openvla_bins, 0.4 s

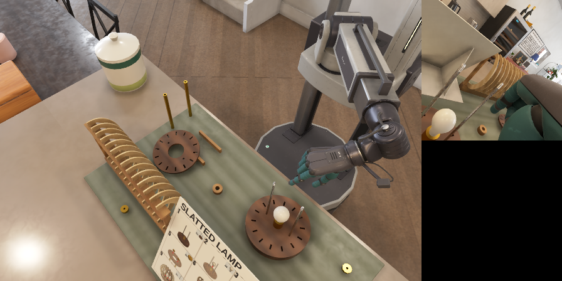R 251 113 833, -31 56 76, -95 -11 -31, 34, tips 15 11 122, 15 84 123, 6 36 87, -9 31 78, -18 32 70. Base. Camera 1889, -5 -58 -81

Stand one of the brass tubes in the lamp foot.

102 92 127 128 130 103 94 128 128 128 128 128 128 128 128 128 128 128 128 128 128 128 128 128 128
